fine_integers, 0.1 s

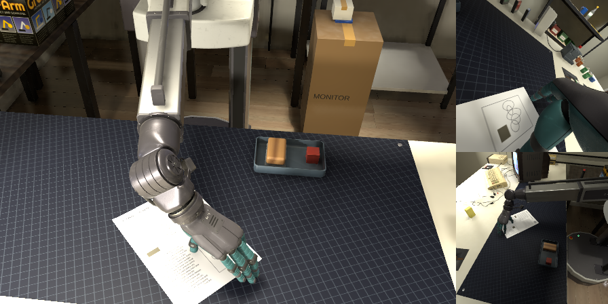R 812 222 22, 0 0 -100, 25 97 0, 93, tips 15 -12 121, 21 94 122, 4 119 119, -14 116 114, -28 101 98. Camera 1291 281 725, -74 -8 -67, -11 99 0
81220,22180,2171,-3904,-31155,36,9310,1515,-1212,12133,2113,9384,12184,400,11870,11918,-1402,11623,11445,-2805,10134,9850

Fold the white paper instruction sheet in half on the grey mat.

81280,22188,1617,-3914,-31158,36,9310,1510,-1200,12136,2105,9387,12224,402,11865,11923,-1410,11617,11449,-2802,10139,9868
